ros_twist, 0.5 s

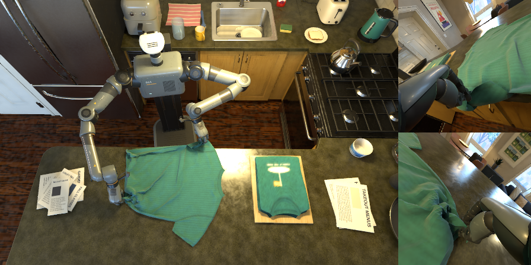R 720 -312 17, 0 1 -100, 100 -8 0, 0, tips 16 34 124, 24 51 125, 6 49 125, -13 41 60. L 424 199 57, 17 0 -98, -89 -42 -16, 0, tips 11 -48 120, 22 -35 118, 6 -63 126, -13 -48 119. Base. Camera 1079 116 1459, -45 5 -89, 14 99 -1

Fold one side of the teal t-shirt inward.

right_twist: {linear: {x: 0.001, y: -0.006, z: 0.017}, angular: {x: 0.00, y: -0.01, z: -0.01}}
right_gripper: {position: 0.000}
right_thumb: {thumb_x: 0.000, thumb_y: 0.000, thumb_z: 0.000}
right_index: {index_x: 0.000, index_y: -0.002, index_z: -0.001}
right_middle: {middle_x: 0.000, middle_y: 0.000, middle_z: 0.000}
right_ring: {ring_x: 0.000, ring_y: 0.002, ring_z: -0.005}
left_twist: {linear: {x: 0.000, y: 0.000, z: 0.000}, angular: {x: 0.00, y: 0.00, z: 0.00}}
left_gripper: {position: 0.000}
left_thumb: {thumb_x: 0.000, thumb_y: 0.000, thumb_z: 0.000}
left_index: {index_x: 0.000, index_y: 0.000, index_z: 0.000}
left_middle: {middle_x: 0.000, middle_y: 0.000, middle_z: 0.000}
left_ring: {ring_x: 0.000, ring_y: 0.000, ring_z: 0.000}
cmd_vel: {linear: {x: 0.000, y: 0.000}, angular: {z: 0.000}}
